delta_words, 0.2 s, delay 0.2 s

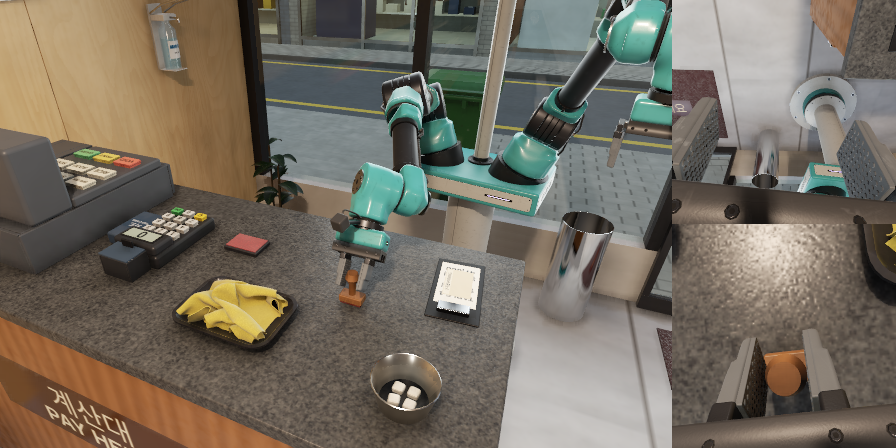R 27 510 667, -25 77 -58, -92 -1 39, 30. L 511 276 673, 0 100 0, -83 0 55, 94. Camera 1423, 0 50 87, 100 1 0

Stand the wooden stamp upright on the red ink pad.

R up 12 tipaway 0 close 9 L right 0
